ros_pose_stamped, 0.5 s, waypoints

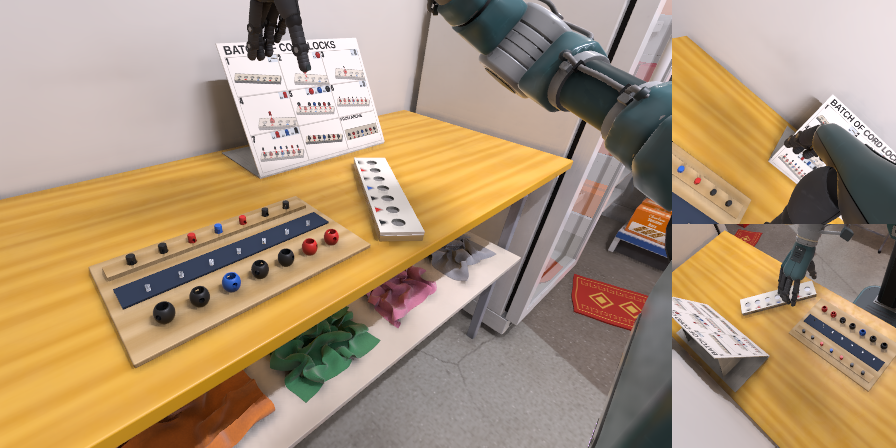R 612 -114 284, 0 0 -100, 100 0 0, 96, tips 15 -12 123, 21 106 124, 4 106 125, -13 107 122, -28 104 102. Base. Camera 141 249 367, 57 -62 -53, -71 -70 4
pose: {position: {x: 0.6123, y: -0.1139, z: 0.2842}, orientation: {x: -0.707, y: -0.707, z: -0.001, w: 0.000}}
gripper: {position: 0.0960}
thumb: {thumb_x: 0.0149, thumb_y: -0.0120, thumb_z: 0.1231}
index: {index_x: 0.0211, index_y: 0.1056, index_z: 0.1242}
middle: {middle_x: 0.0039, middle_y: 0.1062, middle_z: 0.1253}
ring: {ring_x: -0.0126, ring_y: 0.1067, ring_z: 0.1216}
little: {little_x: -0.0282, little_y: 0.1044, little_z: 0.1022}
base: {forward: 0.0000, left: 0.0000, turn_left: 0.000}

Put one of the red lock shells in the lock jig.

pose: {position: {x: 0.6150, y: -0.1136, z: 0.2827}, orientation: {x: -0.707, y: -0.707, z: 0.001, w: 0.001}}
base: {forward: 0.0035, left: 0.0000, turn_left: 0.001}
